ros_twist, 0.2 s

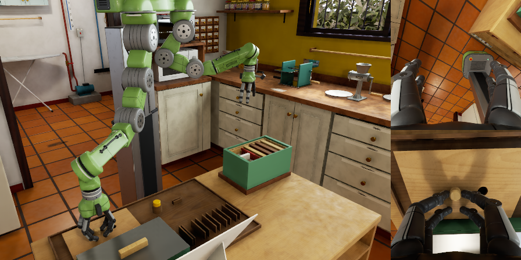R 163 -661 34, 0 0 -100, 49 87 0, 18, tips 19 -18 145, 18 17 145, -18 15 144, -18 -15 144. L 395 353 256, 0 0 -100, 0 -100 0, 126, tips 18 74 147, 18 -74 147, -18 -74 147, -18 74 147. Base. Camera 787 -1255 725, -38 85 -38, 92 40 -1

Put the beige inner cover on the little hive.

right_twist: {linear: {x: 0.000, y: 0.000, z: 0.000}, angular: {x: 0.00, y: 0.00, z: 0.00}}
right_gripper: {position: 0.025}
right_thumb: {thumb_x: 0.000, thumb_y: -0.060, thumb_z: 0.021}
right_index: {index_x: 0.000, index_y: 0.077, index_z: 0.028}
right_middle: {middle_x: 0.000, middle_y: 0.067, middle_z: 0.030}
right_ring: {ring_x: 0.000, ring_y: -0.067, ring_z: 0.030}
left_twist: {linear: {x: 0.000, y: 0.000, z: 0.000}, angular: {x: 0.00, y: 0.00, z: 0.00}}
left_gripper: {position: 0.126}
left_thumb: {thumb_x: 0.000, thumb_y: 0.000, thumb_z: 0.000}
left_index: {index_x: 0.000, index_y: 0.000, index_z: 0.000}
left_middle: {middle_x: 0.000, middle_y: 0.000, middle_z: 0.000}
left_ring: {ring_x: 0.000, ring_y: 0.000, ring_z: 0.000}
cmd_vel: {linear: {x: 0.000, y: 0.000}, angular: {z: 0.00}}
